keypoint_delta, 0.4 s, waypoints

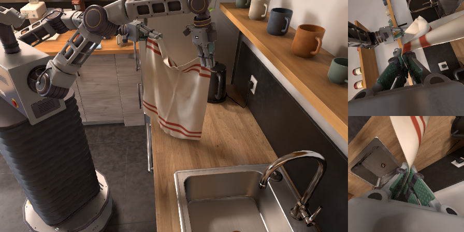R 137 432 912, 20 98 -3, 70 -12 70, 2. L -74 395 1088, 87 7 -49, -6 100 3, 2. Camera 898, 1 61 79, 100 -1 0

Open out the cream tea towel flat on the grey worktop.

R490478460543490494536488488 L498508491495495491495504491
